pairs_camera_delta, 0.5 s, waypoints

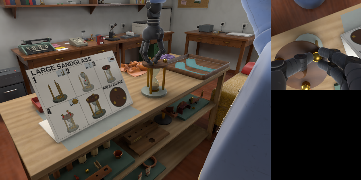R 89 -156 948, 1 90 44, -94 16 -31, 9, tips 0 -17 175, 15 14 177, -15 15 177. Base. Camera 493, -1 -90 -44

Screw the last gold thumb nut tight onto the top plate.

position x=+0 y=+3 z=+0 rotation rx=+0.6 ry=+37.9 rz=+18.4 grip=-9 thumb thumb_x=+0 thumb_y=+10 thumb_z=-4 index index_x=+0 index_y=-5 index_z=-2 middle middle_x=+0 middle_y=-6 middle_z=-2 | base forward=+0 left=+0 turn_left=+0.0
